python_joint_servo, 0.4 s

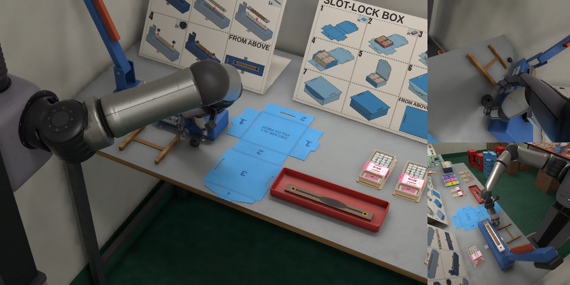R joints 112 46 30 88 -16 -43 -102, 471 -182 35, 0 0 -100, 0 100 0, 38, tips 13 14 104, 20 65 105, 6 65 105, -8 34 56. Torso joints 772. Camera -685 -938 1239, 64 39 -67, 49 -87 -3
arm.servo_j([1.955, 0.807, 0.517, 1.545, -0.287, -0.758, -1.776])
arm.gripper.move(0.038)
arm.move_thumb(0.013, 0.014, 0.104)
arm.move_index(0.020, 0.065, 0.105)
arm.move_middle(0.006, 0.065, 0.105)
arm.move_ring(-0.008, 0.034, 0.056)
torso.move(0.772)

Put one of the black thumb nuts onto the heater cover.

arm.servo_j([1.909, 0.805, 0.531, 1.520, -0.281, -0.748, -1.802])
arm.move_thumb(0.013, 0.013, 0.104)
